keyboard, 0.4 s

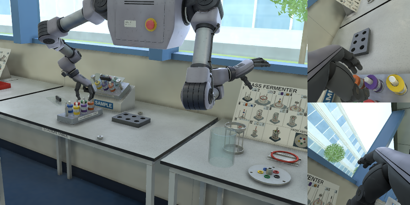R 468 273 1458, 82 50 27, 47 -87 15, 96, tips 15 -12 123, 26 105 124, 5 106 125, -16 106 122, -40 102 103. L -384 503 1844, 0 100 0, -100 0 3, 45, tips 15 -17 124, 23 -77 126, 5 -77 125, -11 -40 66, -27 -38 59. Base. Camera 1425, 1 27 96, 100 -3 0

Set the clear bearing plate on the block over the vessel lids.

L> d15 r34 w54 q13 x1
